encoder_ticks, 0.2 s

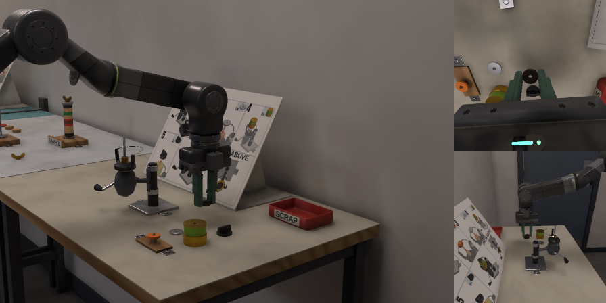R joints -13 67 37 0 76 -95, 771 100 61, -1 0 -100, 95 31 -1, 26. Torso joints 488. Camera 364 -1087 469, 35 91 -23, 93 -36 1
1898,2812,2467,2049,2915,965,26,488

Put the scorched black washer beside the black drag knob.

1899,2833,2478,2048,2882,965,22,488
